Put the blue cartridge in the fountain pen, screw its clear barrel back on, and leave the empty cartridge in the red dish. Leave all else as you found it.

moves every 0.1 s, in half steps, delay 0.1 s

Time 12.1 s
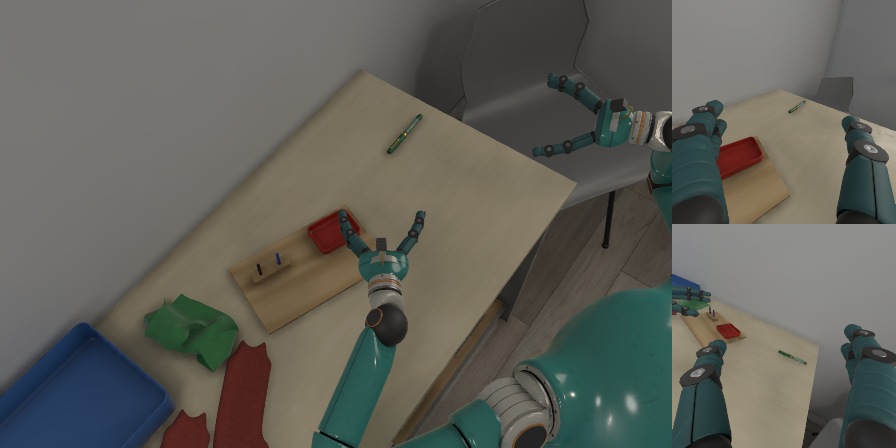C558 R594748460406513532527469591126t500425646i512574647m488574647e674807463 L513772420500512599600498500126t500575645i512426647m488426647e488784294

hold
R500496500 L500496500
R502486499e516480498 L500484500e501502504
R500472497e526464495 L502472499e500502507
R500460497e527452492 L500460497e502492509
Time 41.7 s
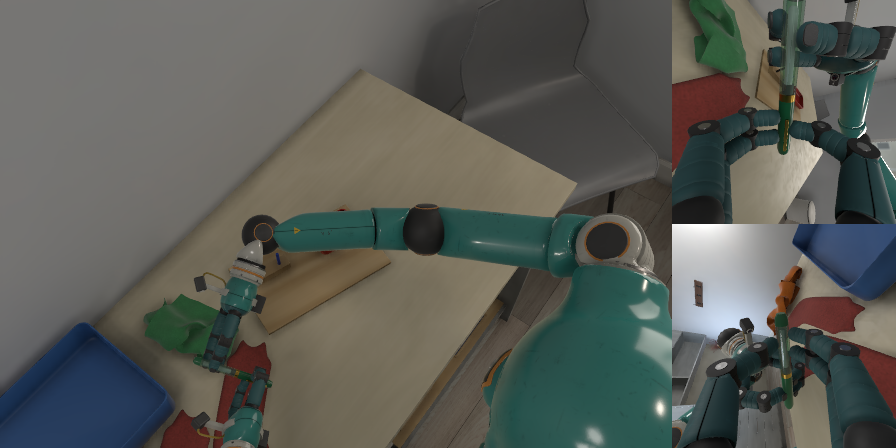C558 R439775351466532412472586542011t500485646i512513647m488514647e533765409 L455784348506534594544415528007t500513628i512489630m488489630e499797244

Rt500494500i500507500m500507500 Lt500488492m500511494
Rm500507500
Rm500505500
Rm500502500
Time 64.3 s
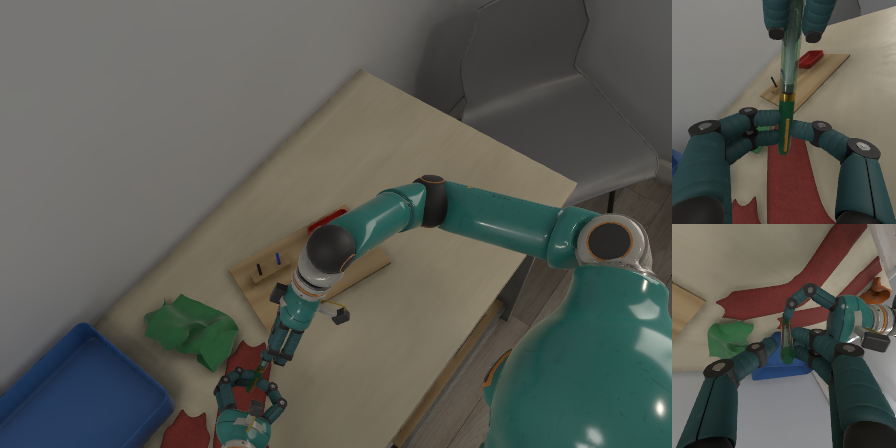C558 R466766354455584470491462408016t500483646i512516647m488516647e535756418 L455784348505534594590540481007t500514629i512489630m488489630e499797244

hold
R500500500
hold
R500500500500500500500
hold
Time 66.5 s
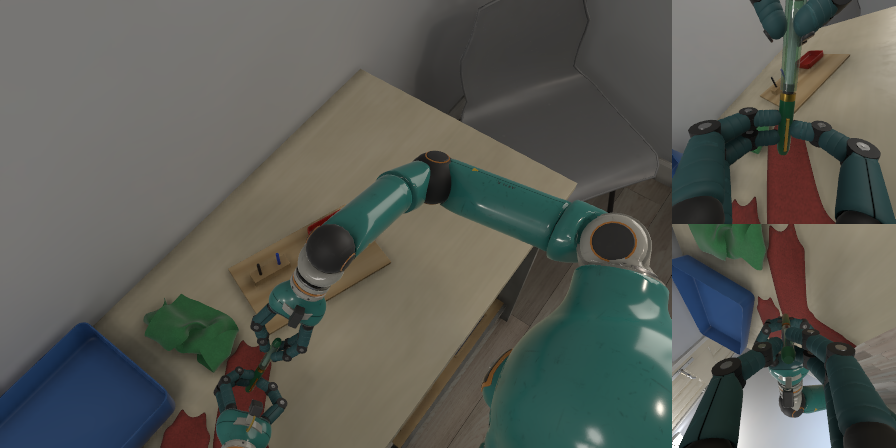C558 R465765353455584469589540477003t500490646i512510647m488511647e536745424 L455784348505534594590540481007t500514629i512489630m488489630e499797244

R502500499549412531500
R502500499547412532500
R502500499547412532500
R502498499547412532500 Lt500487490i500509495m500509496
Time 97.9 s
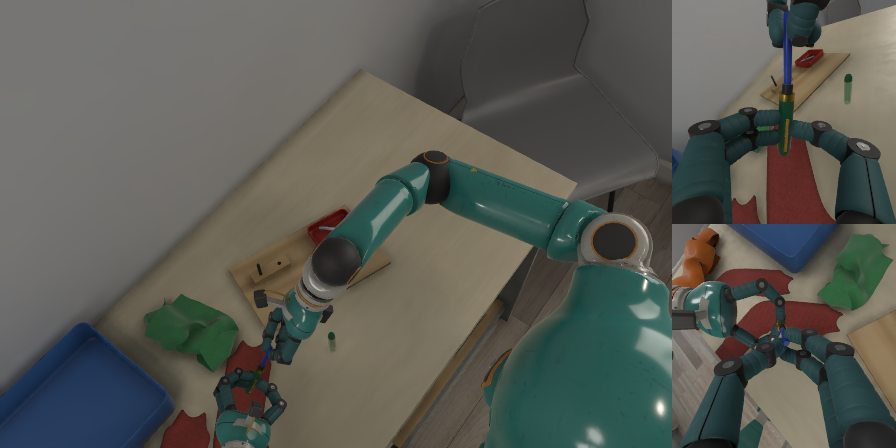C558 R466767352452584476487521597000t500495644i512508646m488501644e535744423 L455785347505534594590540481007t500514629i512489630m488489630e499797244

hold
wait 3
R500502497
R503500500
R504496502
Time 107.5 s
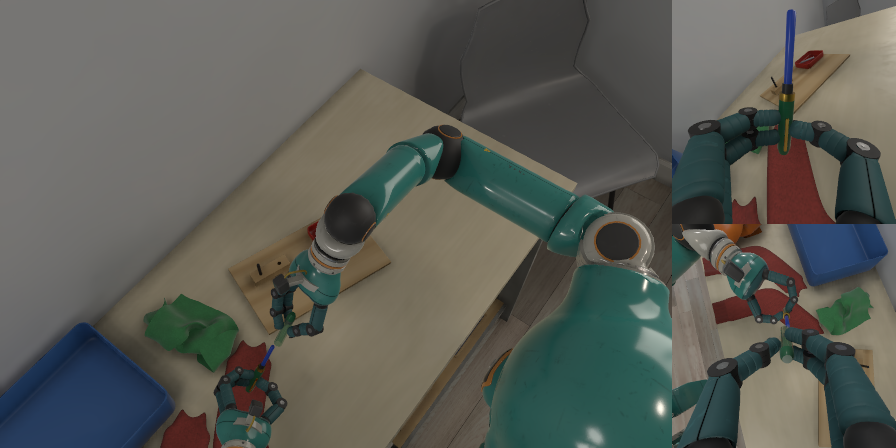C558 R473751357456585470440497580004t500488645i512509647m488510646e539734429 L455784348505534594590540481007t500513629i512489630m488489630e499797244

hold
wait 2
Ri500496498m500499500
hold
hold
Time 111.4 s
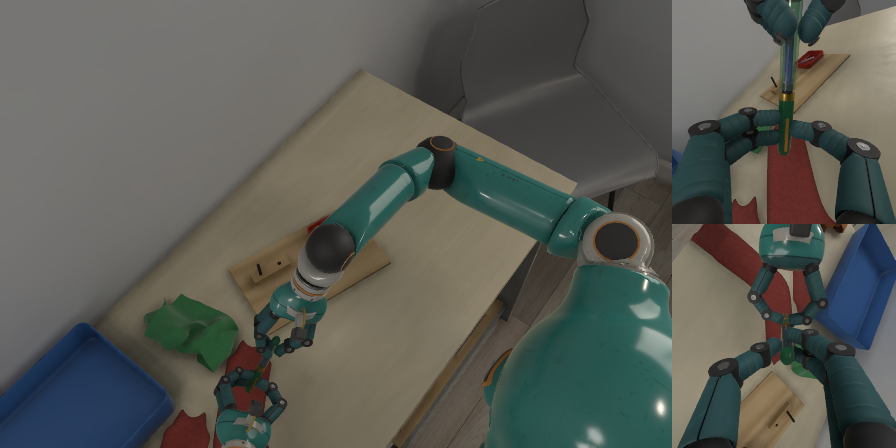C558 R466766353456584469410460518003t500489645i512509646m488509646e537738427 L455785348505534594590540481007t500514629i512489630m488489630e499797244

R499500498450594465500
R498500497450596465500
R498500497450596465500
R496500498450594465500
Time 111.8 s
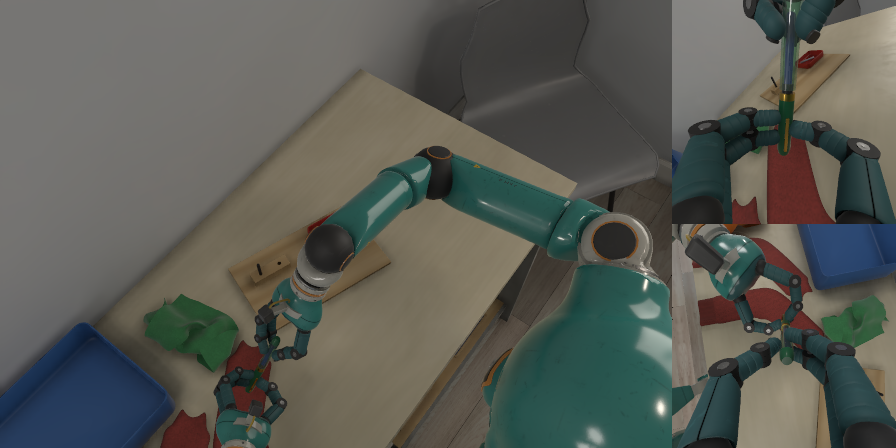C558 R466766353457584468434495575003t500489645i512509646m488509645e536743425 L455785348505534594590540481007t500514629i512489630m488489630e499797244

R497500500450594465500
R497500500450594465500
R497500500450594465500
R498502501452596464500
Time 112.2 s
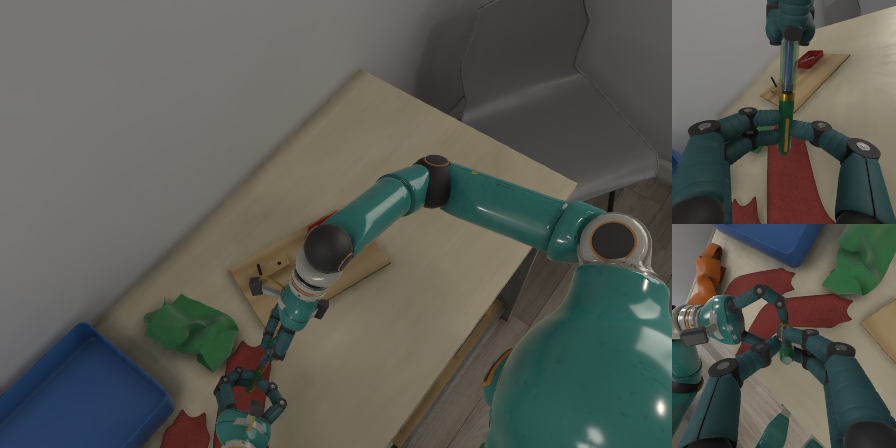C558 R465765353456584468510540591003t500489645i512508646m488509645e536747423 L455785348505534594590540481007t500514629i512489630m488489630e499797244

R498502501452596464500
R497500500450594465500
R498502501450594465500
R500502503450594465500e497530482
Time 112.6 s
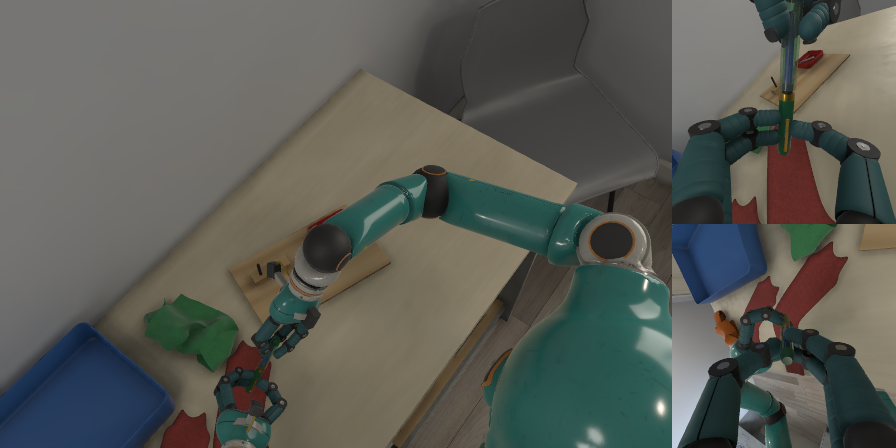C558 R465765353456584468573554542003t500489645i512508646m488509645e535751420 L455785348505534594590540481007t500514629i512489630m488489630e499797244

R500502503450594465500
R498502501450594465500
R498502501453596465500
R500504500452596464500m500499500
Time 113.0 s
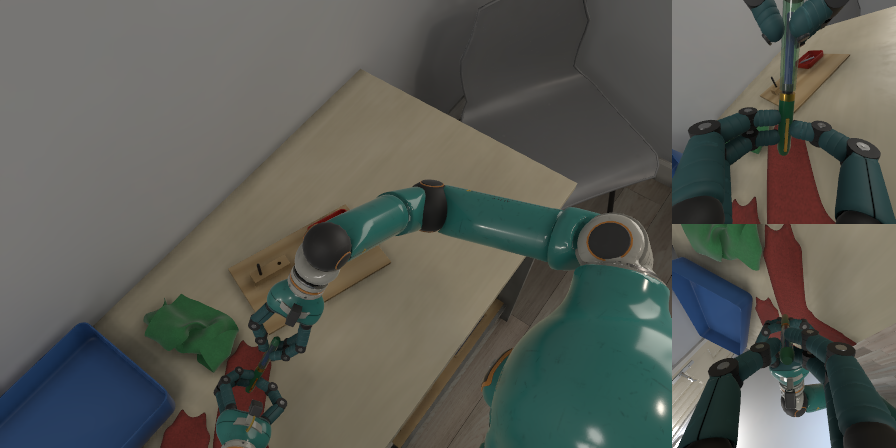C558 R465766353456584468589537475003t500489645i512508646m488509645e534757417 L455785348505534594590540481007t500514629i512489630m488489630e499797244

R500502500450594465500e496532472
R501504502450594465500
R501504502450594465500e499516486
R502502499453594465500
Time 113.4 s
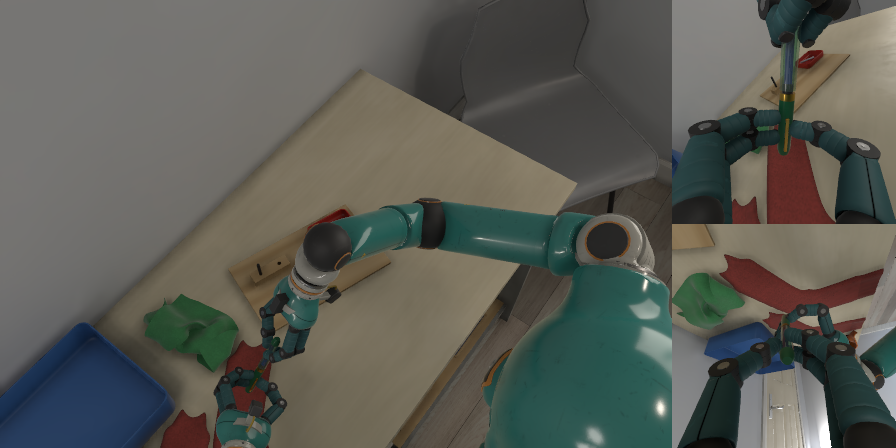C558 R465766354456584468553496416003t500489645i512508646m488509646e534763411 L455785348505534594590540481007t500514629i512489630m488489630e499797244

R502502499453594465500
R502504499454588467500t500504499i500496499m500499500
R500502500471554479500t500501500i500499500
R500502500491518495500t500499500i500501500m500501500
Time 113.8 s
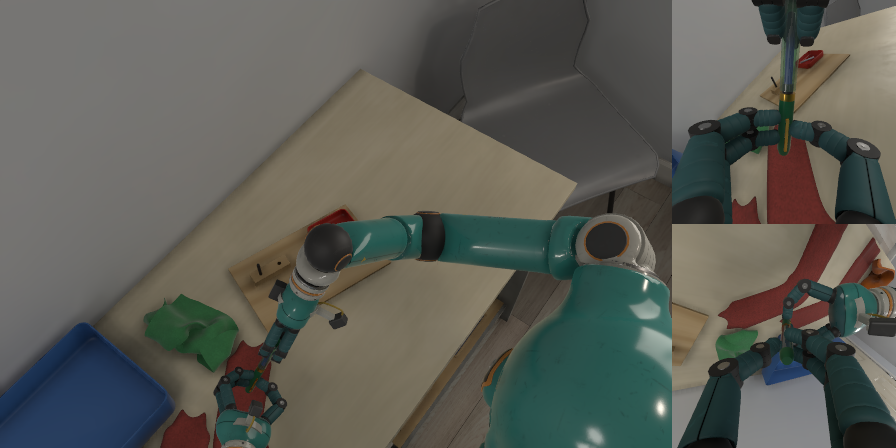C558 R465766354457584468479457412003t500489645i512509646m488510646e534767407 L455785348505534594590540481007t500514629i512489630m488489630e499797244

R500502500501500502500t500498500i500502500m500502500
R499502498505490504500t500497500i500503500m500504500
R497500500521458514500t500496500i500504500m500504500
R497500500539426528500t500498500m500504500
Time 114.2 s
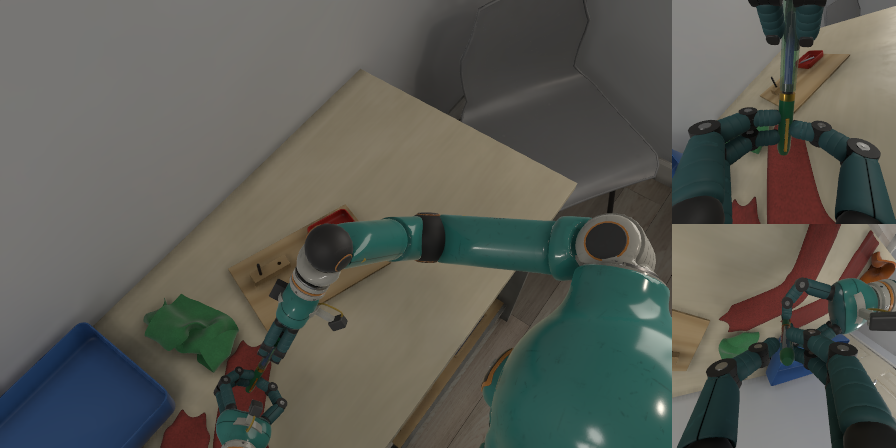C558 R465766354456584469479457412007t500487645i512510646m488511646e534768406 L455785348505534594590540481007t500514629i512489630m488489630e499797244

R498498501547410535500i500503500m500503500
R498498501550406535500m500501500
R497496500550406535500t500499500i500502500m500501501
R499498498548406533500
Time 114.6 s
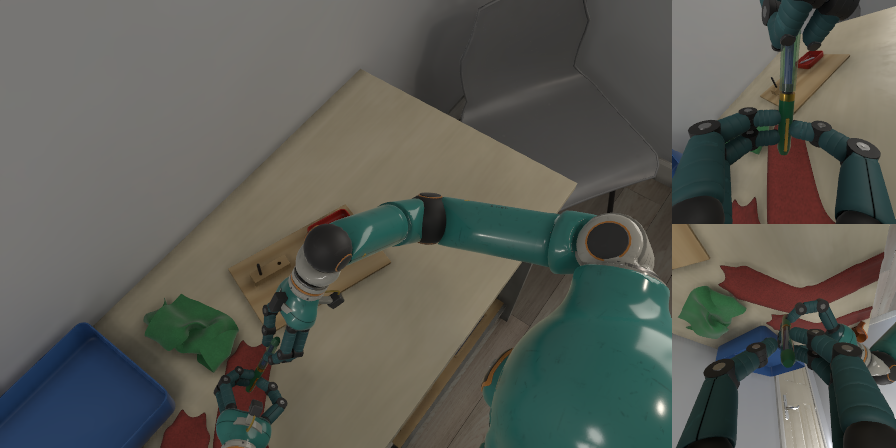C558 R465766354456584469542489410013t500484645i512514646m488515646e534762413 L455784348505534594590540481007t500514629i512489630m488489630e499797244

R499498498548406533500
R499498498548406533500t500499500i500501500m500501500
R499498498548406536500
R500498497548406536500
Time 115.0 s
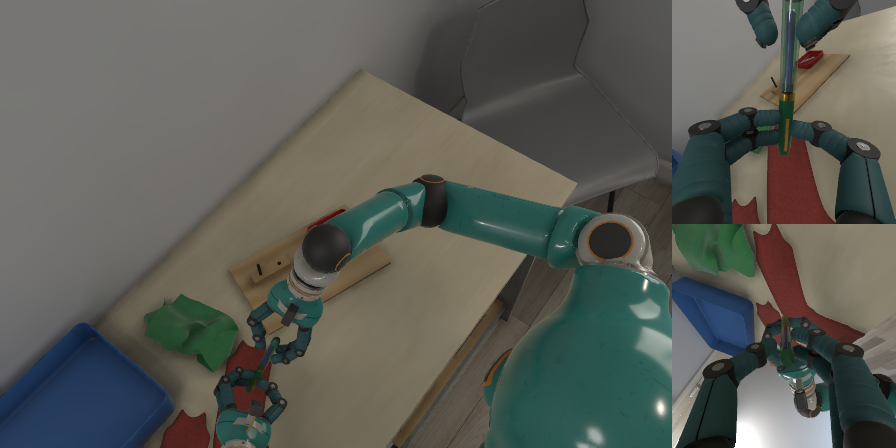C558 R464766353456584469587531461015t500483645i512515647m488515646e534755418 L455784348505534594590540481007t500514629i512489630m488489630e499797244

R502498499548406533500e501480512
R502498499548406533500
R502500499550406535500
R500500497550406535500
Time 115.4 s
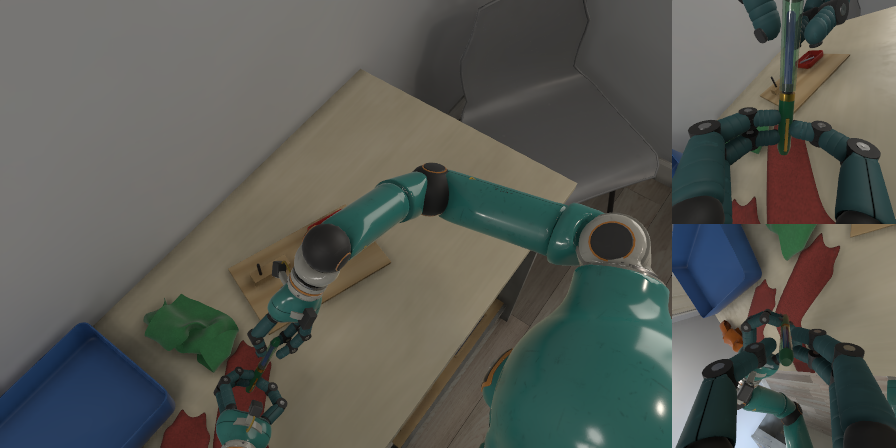C558 R465766353456584468576553537016t500483645i512516647m488516646e535750421 L455785348505534594590540481007t500514629i512489630m488489630e499797244

R503500498550406535500
R502500499548406533500
R503500500548406533500
R503500500550406535500
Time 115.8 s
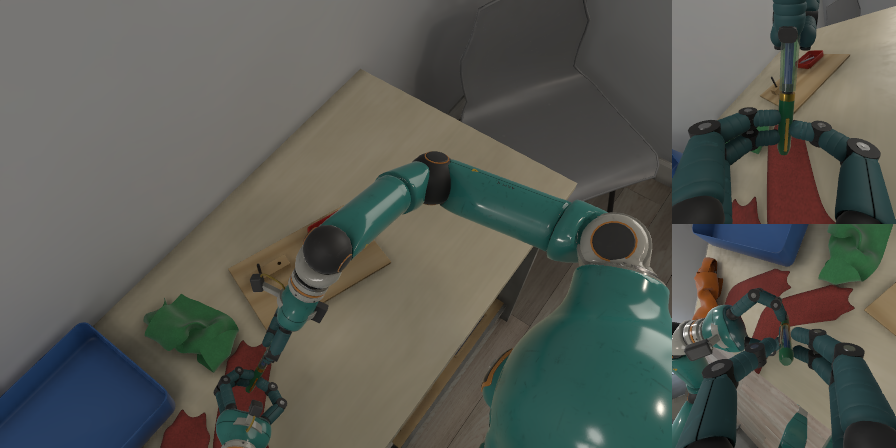C558 R465766353457584468507538592016t500483645i512516647m488516646e536745423 L455784348505534594590540481007t500514629i512489630m488489630e499797244

R504502499548404536500
R501502502548406533500
R501502502548406533500
R501502502550406535500
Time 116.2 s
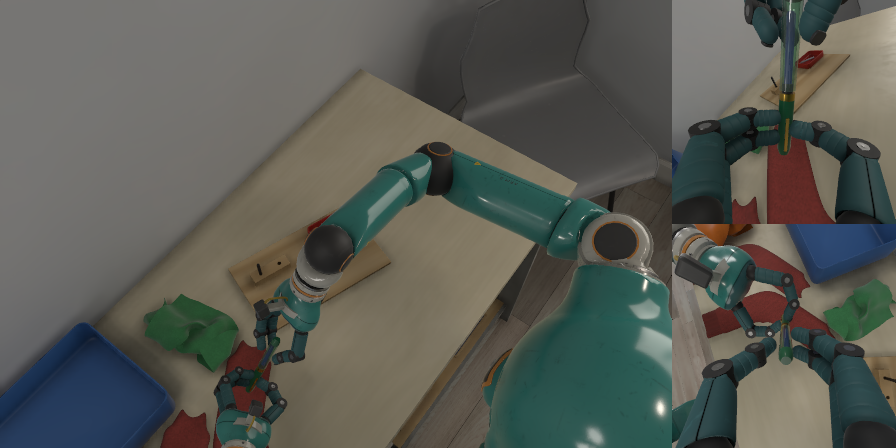C558 R465766353457584468445503584016t500483645i512516647m488516646e536741425 L455784348505534594590540481007t500514629i512489630m488489630e499797244

R501500502548406536500
R502500503548406533500
R501500502548406533500
R500500503550406535500
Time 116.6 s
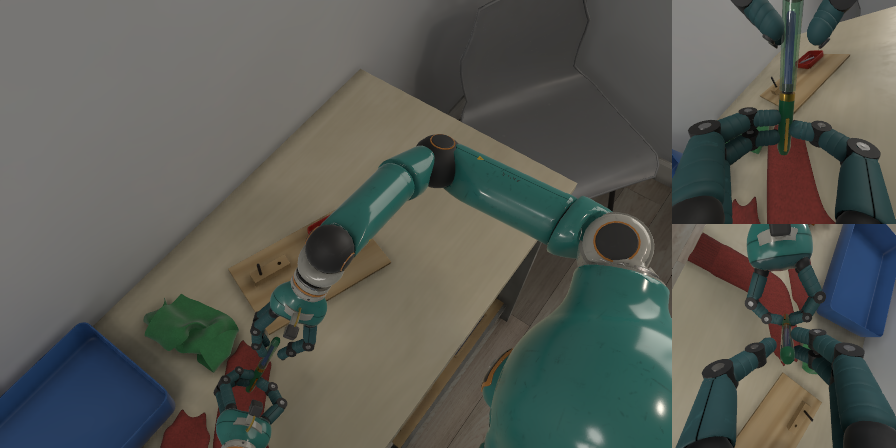C558 R466766353457584469410459515016t500483645i512516647m488516646e537737427 L455784348505534594590540481007t500514629i512489630m488489630e499797244

R498500504550406535500
R500500503546412533500
R498500501529444521500
hold
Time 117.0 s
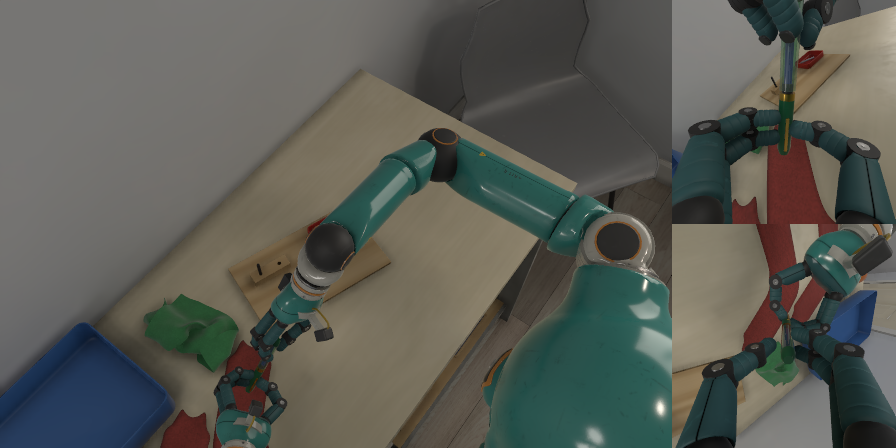C558 R466766354456584469436446446016t500483645i512516647m488516646e538734428 L455784348505534594590540481007t500514629i512489630m488489630e499797244

hold
R500500500500500500500
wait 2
R502498499500502500500t500505500i500495500m500496500 Lt500487491
R503498498500504500500
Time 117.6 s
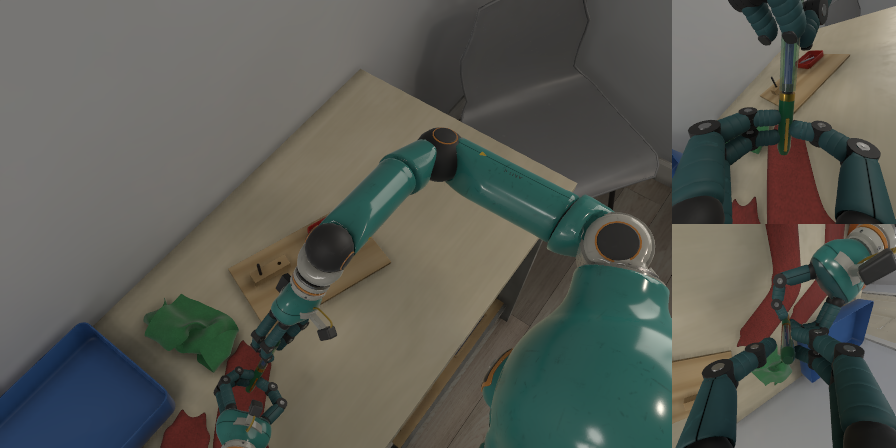C558 R465766354456584469438446442016t500483645i512516647m488516646e538734428 L455784348505534594590540481007t500514629i512489630m488489630e499797244

R503498498500504500500t500505500i500495500m500496500
R502500499495510496500t500505500i500495500m500495500
R500500500478542484500t500505500i500495500
R502500499459574473500t500499500i500494500m500501500
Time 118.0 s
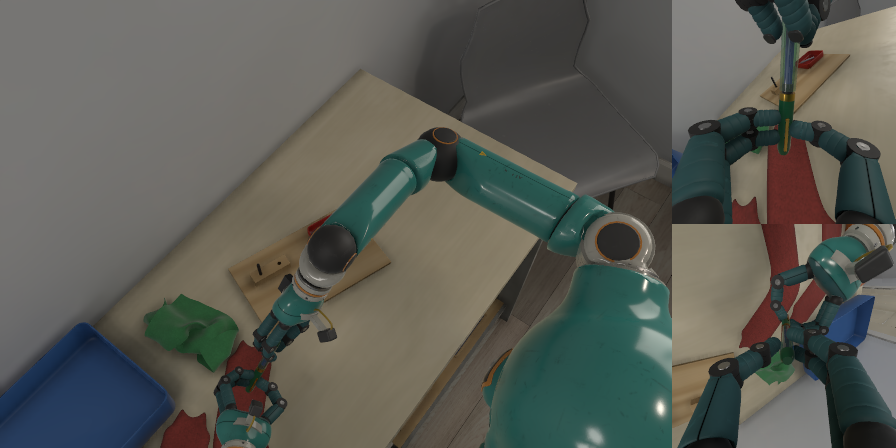C558 R466766353456584469433446449006t500488646i512510647m488512647e538734428 L455784348505534594590540481007t500513629i512489630m488489630e499797244

R500500497453590468500t500502499i500498499m500498499
R500500497452592467500t500506497i500497498m500495498
R500500497449594466500t500508497m500493498e495524494
R499500498449594466500
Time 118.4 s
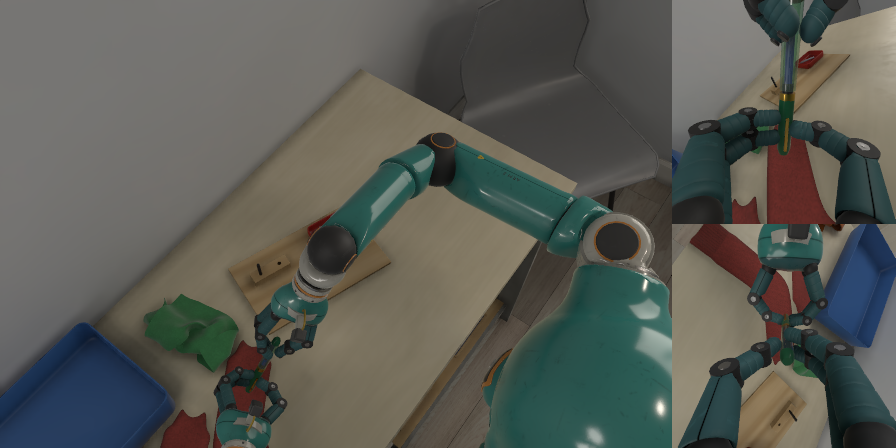C558 R466766353456584469410460520004t500489645i512508646m488512647e537736427 L455784348505534594590540481007t500513629i512489630m488489630e499797244

R499500498450594465500i500497499
R499498498452594467500
R499500498450594468500t500505498
R499498498449594466500
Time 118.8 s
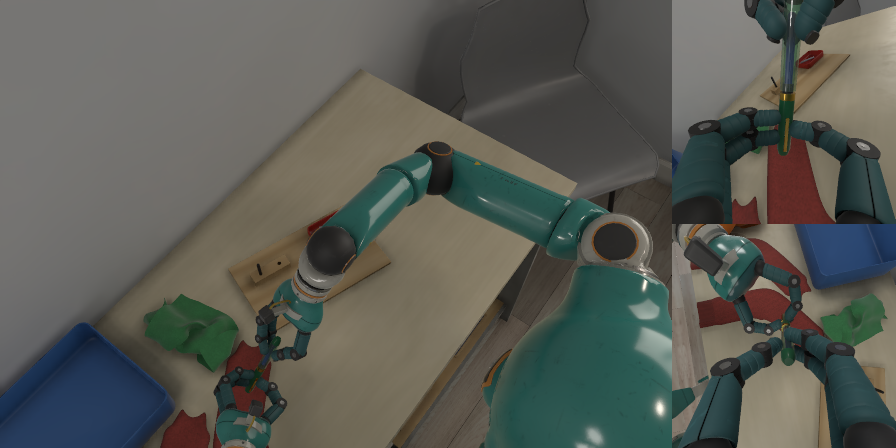C558 R466766353456584469443500582003t500490645i512508646m488512647e536741425 L455784348505534594590540481007t500513629i512489630m488489630e499797244

R497500500450592465500
R497500500452592467500
R498500501452594467500
R498500501449594466500e497526487
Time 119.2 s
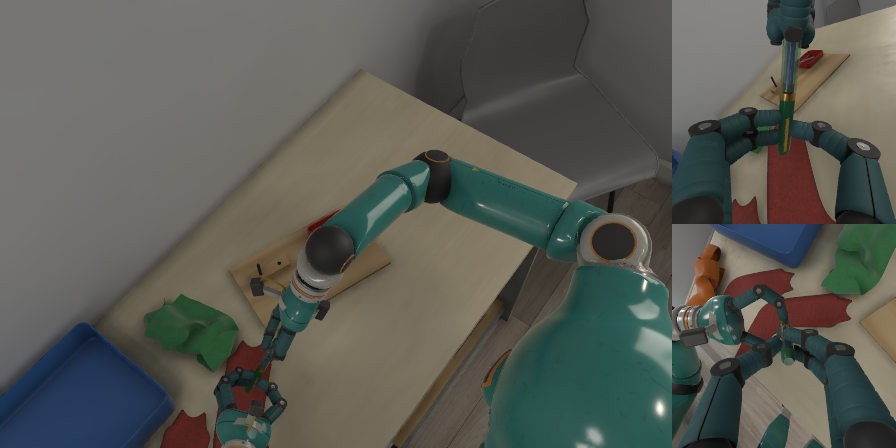C558 R465765353456584469502536593003t500490645i512508646m488512647e536744424 L455785348505534594590540481007t500513629i512489630m488489630e499797244

R498500501449594466500
R498500501452594467500
R498502501450594465500
R498500501450594465500
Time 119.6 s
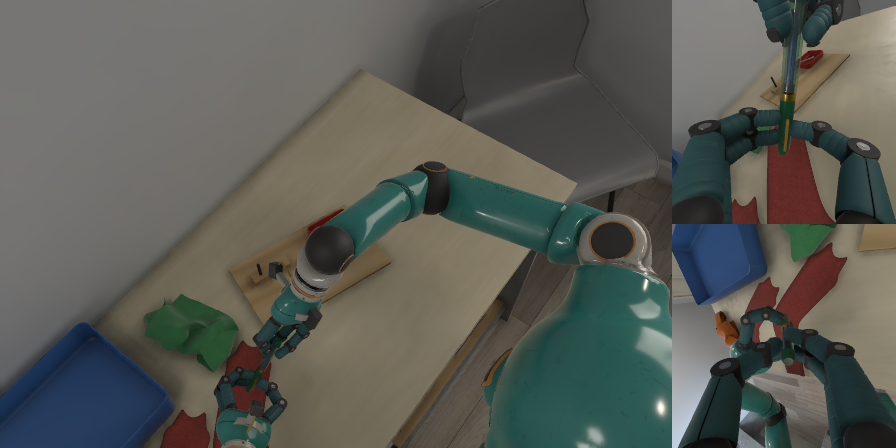C558 R465765353455584469573554542003t500490645i512508646m488512647e535750421 L455785348505534594590540481007t500513629i512489630m488489630e499797244

R498502501452594467500
R498502501452594467500e495532481
R501502502450592468500
R501502502450594468500
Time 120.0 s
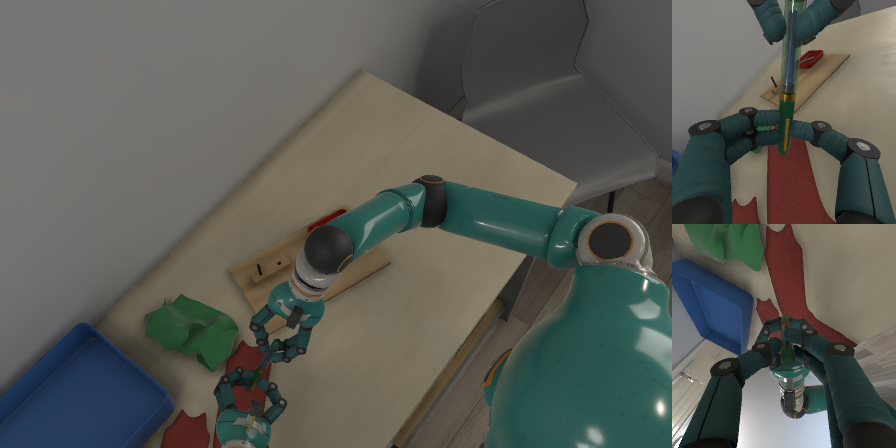C558 R465766353456584469588534466003t500490645i512508646m488512647e534755418 L455785348505534594590540481007t500513629i512489630m488489630e499797244

R501500502452594467500
R501502502450592465500
R501504502449594466500
R501504502449594466500e500522480
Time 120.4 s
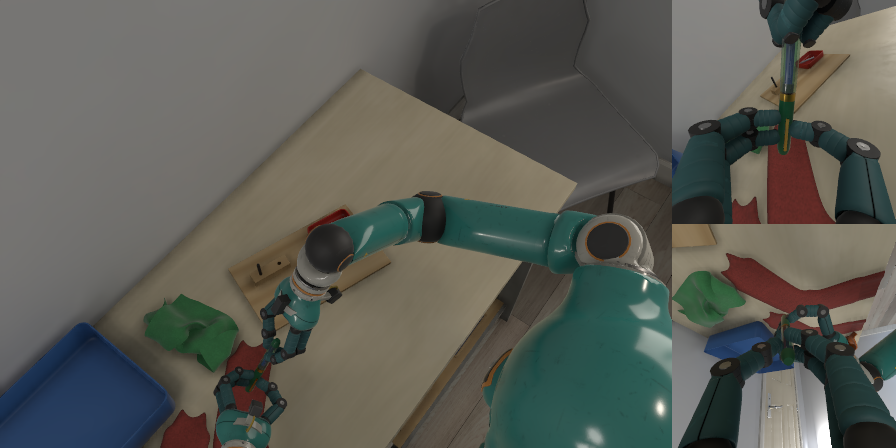C558 R465766354456584469547492412003t500490645i512508646m488512647e534761413 L455784348505534594590540481007t500513629i512489630m488489630e499797244

R502502499452594467500e499514486
R502502499456586469500t500504498i500499499m500495498
R502502499473554481500t500501500i500499500m500498500
Rt500499500i500501500m500501500
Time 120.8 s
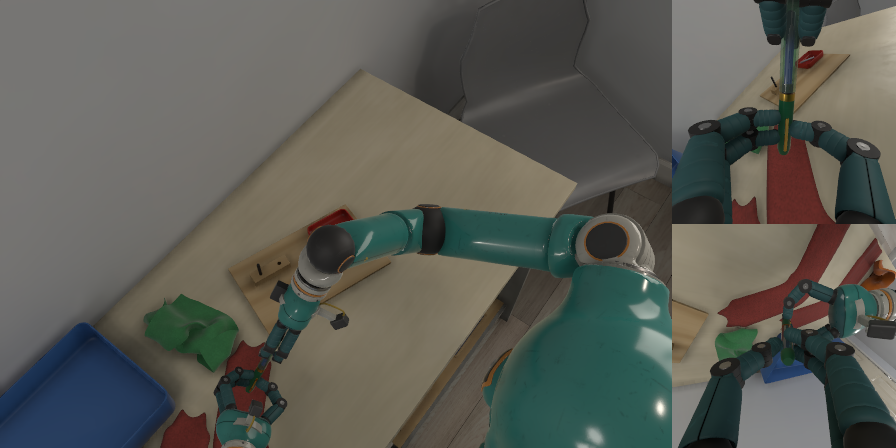C558 R465766354455584469481458411003t500489645i512508646m488512647e534766409 L455785348505534594590540481007t500513629i512489630m488489630e499797244

R498500501500500500500t500498500i500502500m500502500
R498500501505488504500t500497500i500504500m500503500
R497500500522458516500t500496500i500505500m500504500
R497500500539426528500t500496500i500507500m500505500
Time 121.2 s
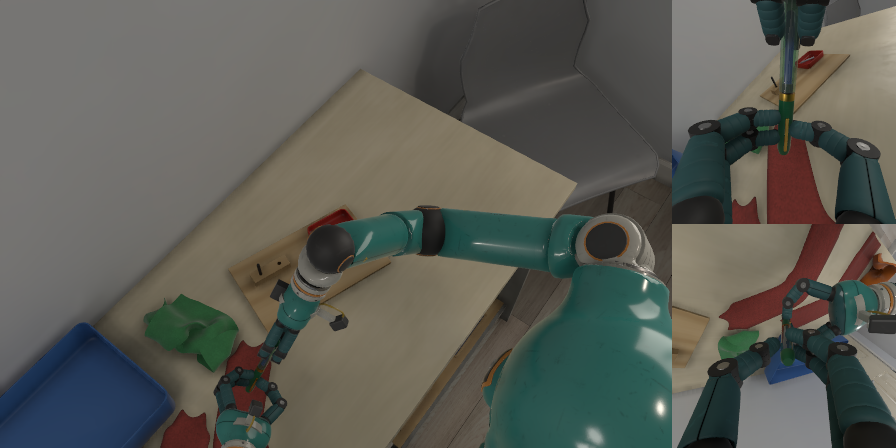C558 R465766354455584469485459410009t500487646i512510646m488514647e534766409 L455784348505534594590540481007t500513629i512489630m488489630e499797244

R497498500547410532500m500501499
R498498501550406532500i500503500
R499498498551406534500
R499498498550406535500
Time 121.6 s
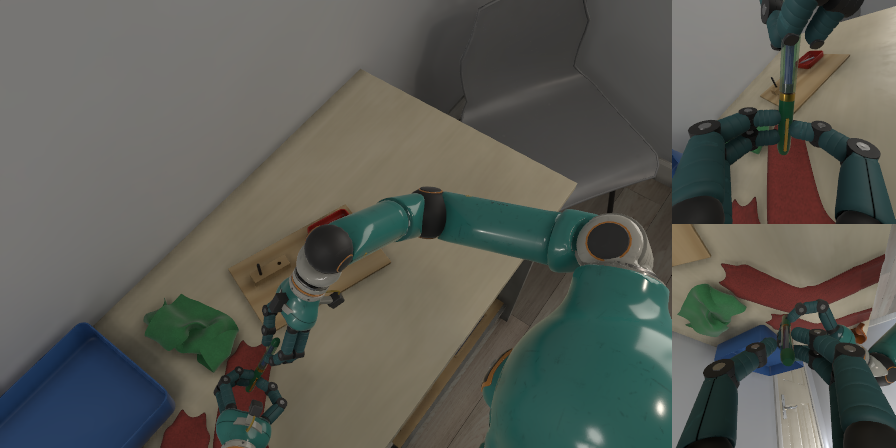C558 R465766354455584469552496414016t500483646i512516646m488517646e534760415 L455784348505534594590540481007t500513629i512489630m488489630e499797244

R499498498548406533500
R499498498548406533500
R500498497550406535500
R502498499551406534500
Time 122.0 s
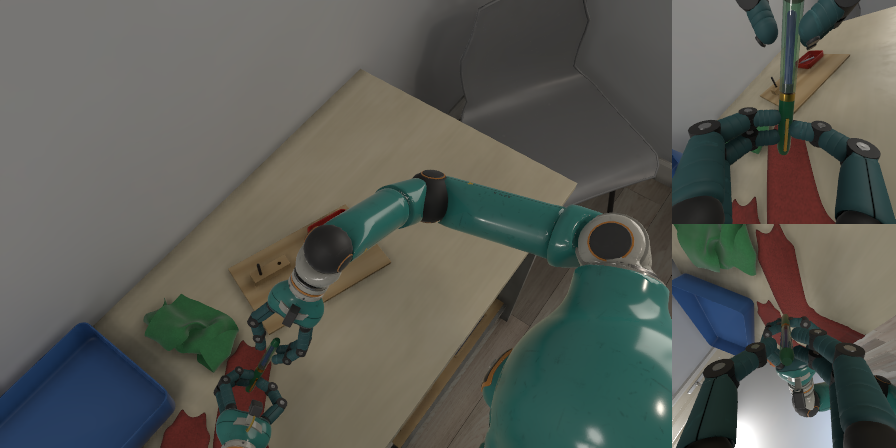C558 R465766353455584469587533463016t500483646i512516646m488516646e535753419 L455784348505534594590540481007t500513629i512489630m488489630e499797244

R502498499551406534500
R502500496548406533500e502482509
R502500499548406533500
R502500499550406535500
